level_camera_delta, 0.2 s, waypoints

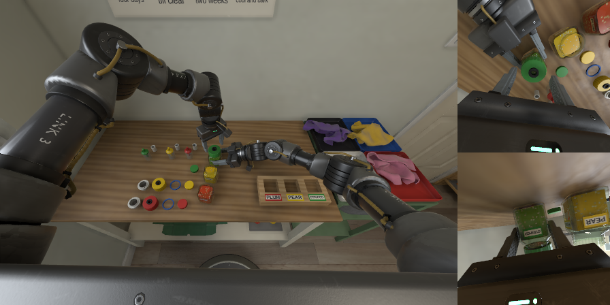R -53 632 471, -88 44 19, -21 0 -98, 58. L -65 552 474, 1 100 0, -83 1 -56, 67. Base. Camera 679, 0 79 62, 100 0 0

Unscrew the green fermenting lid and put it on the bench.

R500500499500501500487 L501516500500500500500 B500500499
